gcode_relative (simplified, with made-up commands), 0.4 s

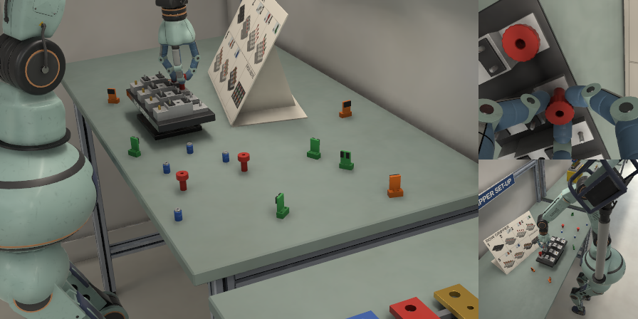R 349 139 106, 0 0 -100, 58 -82 0, 19, tips 0 -17 146, 18 5 146, -12 12 145. Base. Camera -180 -1578 724, 33 84 -43, 92 -39 -6

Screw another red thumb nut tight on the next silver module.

G91 G1 X0.3 Y0.7 Z0.0 A-0.1 B0.2 C-13.1 S3.9
M100 (index) -2.1 4.8 1.4
M100 (middle) -2.3 -3.9 0.0
